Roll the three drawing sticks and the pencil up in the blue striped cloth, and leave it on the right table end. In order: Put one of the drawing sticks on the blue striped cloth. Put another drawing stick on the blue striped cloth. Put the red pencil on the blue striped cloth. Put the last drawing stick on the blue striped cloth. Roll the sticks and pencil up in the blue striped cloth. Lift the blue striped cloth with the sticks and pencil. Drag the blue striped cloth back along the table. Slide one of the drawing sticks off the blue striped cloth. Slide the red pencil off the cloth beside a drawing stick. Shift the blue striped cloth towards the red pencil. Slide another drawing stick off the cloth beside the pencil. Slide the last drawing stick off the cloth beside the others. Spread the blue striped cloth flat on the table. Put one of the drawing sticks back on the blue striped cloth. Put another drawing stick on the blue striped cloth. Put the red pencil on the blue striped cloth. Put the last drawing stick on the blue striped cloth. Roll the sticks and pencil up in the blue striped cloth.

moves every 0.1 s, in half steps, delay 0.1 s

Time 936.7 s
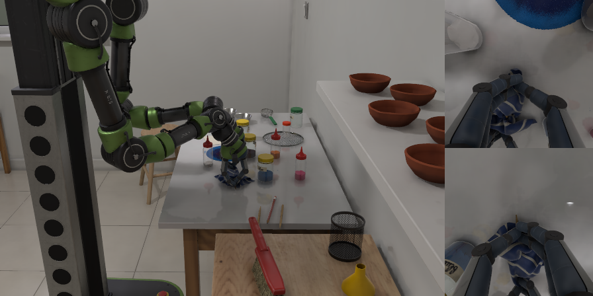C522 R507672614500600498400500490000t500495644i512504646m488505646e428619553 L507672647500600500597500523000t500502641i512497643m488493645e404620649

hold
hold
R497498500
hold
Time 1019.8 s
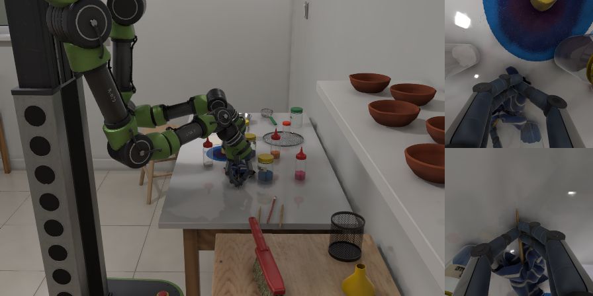C522 R511673616499600500400500505000t500493645i512507646m488508646e432617557 L509667660500600500592500540000t500502641i512497643m488493645e407620647

hold
hold
hold
hold
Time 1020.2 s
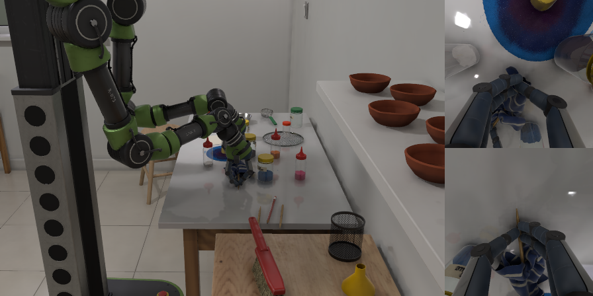C522 R511673616499600500400500505000t500493645i512507646m488508646e432617557 L509667660500600500592500540000t500502641i512497643m488493645e407620647

hold
hold
hold
L497498503
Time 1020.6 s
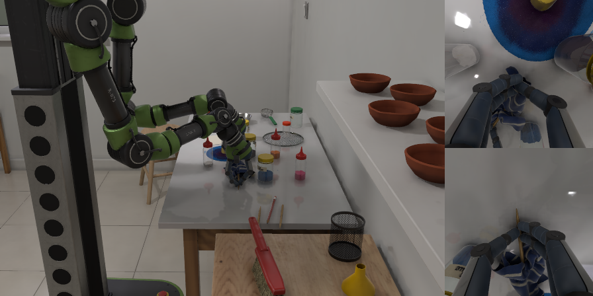C522 R511673616500600500400500505000t500493645i512507646m488508646e432617557 L509667660500600500592500540000t500502641i512497643m488493645e407620647

L497496505500498500500
L498494510
L496492511500496500500
L497492513
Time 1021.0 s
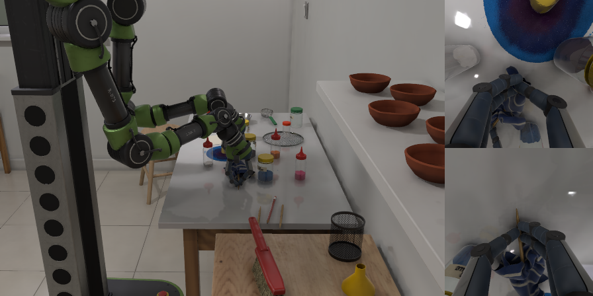C522 R511673616500600500400500505000t500493645i512507646m488508646e432617557 L509667661500600500591500540000t500502641i512497643m488493645e407620647

L497492513500496500500
L497494513
L497492513500496500500
L496492514
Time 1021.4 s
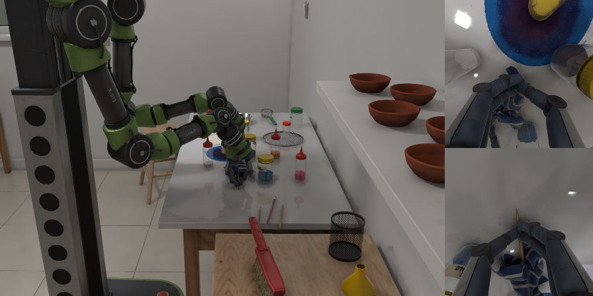C522 R511673616500600500400500505000t500493645i512507646m488508646e432617557 L509666663500600500591500542000t500502641i512497643m488493645e407620646

L497490513500496500500
L497490513
L497490513502496499500
L497492513
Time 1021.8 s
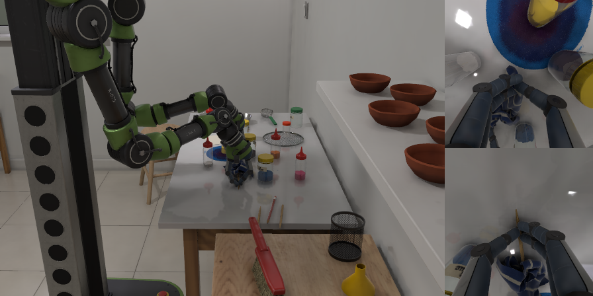C522 R511673616500600500400500504000t500493645i512506646m488509646e432617557 L508664665500600500590500544000t500502641i512497643m488493645e408621646

R496508495 L495492512500496500500
L495492512
hold
Rt500502499i500497498
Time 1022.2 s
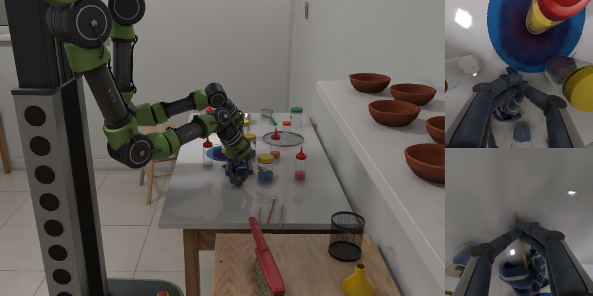C522 R511673616500600500400500504000t500494644i512506646m488508646e432617557 L508663668500600500589500546000t500502641i512497643m488493645e408620646

hold
hold
hold
hold
Rt500502500
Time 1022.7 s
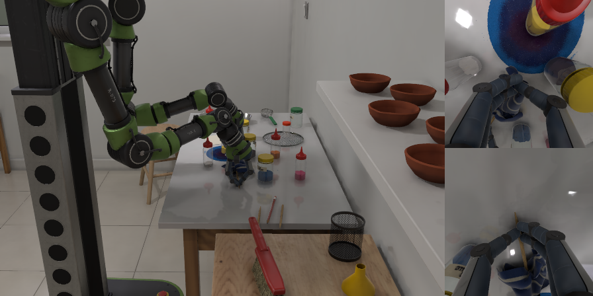C522 R511673616500600500400500504000t500494644i512505645m488508646e432617557 L508663668500600500589500546000t500502641i512497643m488493645e408621646

R497504497m500497499
Rt500501500i500498500
R497502497i500499500
hold
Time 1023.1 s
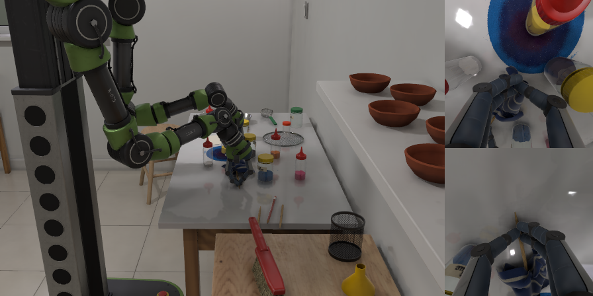C522 R511673616500600500400500504000t500494644i512505645m488508646e432617557 L508663668500600500589500546000t500502641i512497643m488493645e408621646

Rt500501500
hold
R497502497
hold
